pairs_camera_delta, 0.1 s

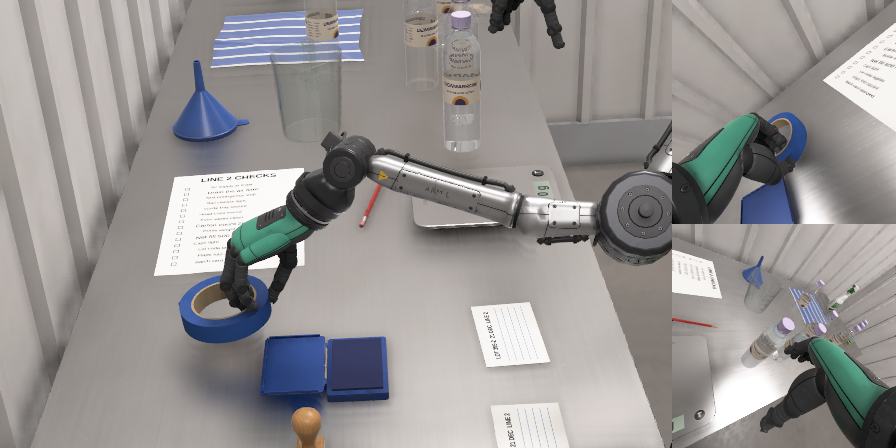R 289 -290 1699, 7 86 50, -70 -32 64, 96, tips 15 -12 123, 21 106 124, 4 106 125, -13 107 122, -28 104 102. L -93 87 1399, -2 86 50, 100 3 0, 10, tips 16 -35 124, 19 -61 126, 3 -59 126, -13 -65 121, -28 -55 109. Camera 827, -7 -86 -50

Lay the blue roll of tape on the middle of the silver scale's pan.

R: position x=+0 y=+0 z=+0 | L: position x=-1 y=-8 z=-5 grip=-10 thumb thumb_x=+3 thumb_y=-30 thumb_z=-14 index index_x=+1 index_y=+20 index_z=-8 middle middle_x=+1 middle_y=+11 middle_z=-5 ring ring_x=+0 ring_y=+1 ring_z=+0 little little_x=+0 little_y=+0 little_z=+0
